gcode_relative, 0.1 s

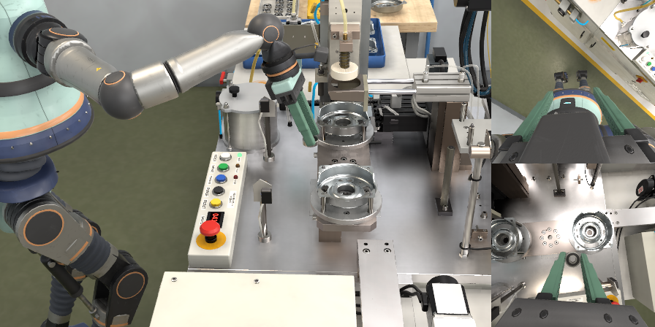R 326 -705 199, 20 -31 -93, -83 -56 1, 29. L 282 -39 382, 0 0 -100, 0 -100 0, 80. Camera -500 -1557 926, 51 66 -55, 77 -64 -5

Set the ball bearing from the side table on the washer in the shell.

T1 G91 G1 X0.1 Y-19.5 Z-6.9 A-0.2 B0.3 C-1.7 S0.3
